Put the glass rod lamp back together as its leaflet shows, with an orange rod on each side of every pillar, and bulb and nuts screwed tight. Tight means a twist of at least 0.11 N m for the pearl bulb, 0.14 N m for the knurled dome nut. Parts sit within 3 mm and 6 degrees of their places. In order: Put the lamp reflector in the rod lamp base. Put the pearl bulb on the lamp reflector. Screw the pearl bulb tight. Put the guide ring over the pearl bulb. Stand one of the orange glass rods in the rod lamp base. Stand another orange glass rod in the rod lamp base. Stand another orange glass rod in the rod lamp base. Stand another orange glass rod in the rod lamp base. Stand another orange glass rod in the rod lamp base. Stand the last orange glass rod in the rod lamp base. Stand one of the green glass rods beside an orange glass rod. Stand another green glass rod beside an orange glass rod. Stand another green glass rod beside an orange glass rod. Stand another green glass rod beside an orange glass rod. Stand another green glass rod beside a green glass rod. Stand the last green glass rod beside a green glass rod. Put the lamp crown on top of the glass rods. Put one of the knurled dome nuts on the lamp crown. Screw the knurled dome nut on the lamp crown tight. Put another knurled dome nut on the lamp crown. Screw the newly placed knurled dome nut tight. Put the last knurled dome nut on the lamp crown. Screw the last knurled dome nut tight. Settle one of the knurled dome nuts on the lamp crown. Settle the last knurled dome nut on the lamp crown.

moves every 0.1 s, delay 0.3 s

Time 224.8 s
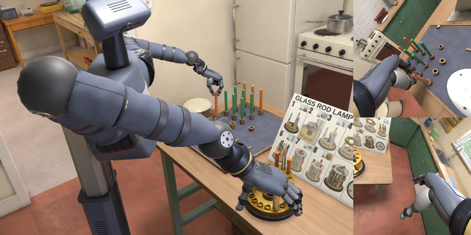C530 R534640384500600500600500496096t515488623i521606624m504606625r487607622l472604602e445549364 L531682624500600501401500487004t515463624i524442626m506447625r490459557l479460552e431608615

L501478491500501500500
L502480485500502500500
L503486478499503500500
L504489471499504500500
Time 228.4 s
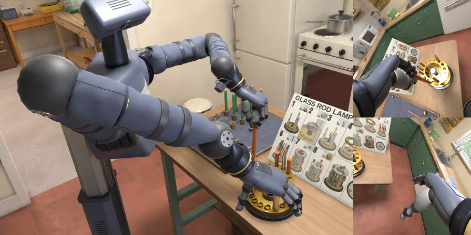C530 R534640384500600500600500496096t515488623i521606624m504606625r487607622l472604602e446548364 L550652485503600499408503539003t514463624i524442626m506447625r490457556l478458551e526609576

L500503500
hold
hold
hold
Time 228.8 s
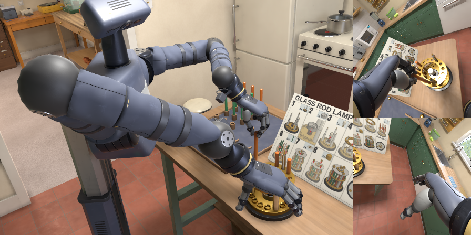C530 R534640384500600500600500496096t515488623i521606624m504606625r487607622l472604602e446548364 L551658484503600498408503539003t514463624i524442626m506447625r490457556l478458551e526612576

hold
hold
Li498511496
hold
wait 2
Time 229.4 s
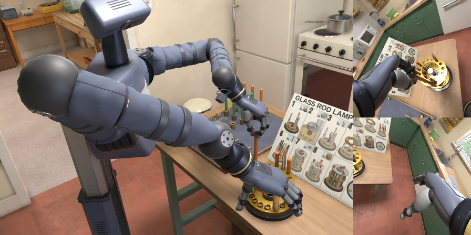C530 R534640384500600500600500496096t515488623i521606624m504606625r487607622l472604602e446548364 L550658484503600498408503539003t514463624i524442626m506447625r490457556l478458551e526612576

hold
hold
hold
hold
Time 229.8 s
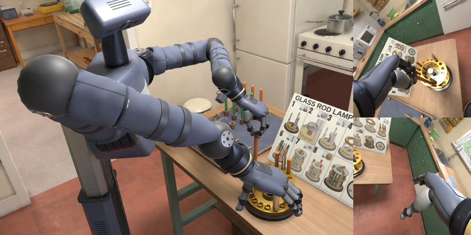C530 R534640384500600500600500496096t515488623i521606624m504606625r487607622l472604602e446548364 L550658484503600498408503539003t514463624i525443625m506447625r490457556l478458551e526612576

L499501501
L499502501
L499502500501500499500
L499502500
L500502500501500498500
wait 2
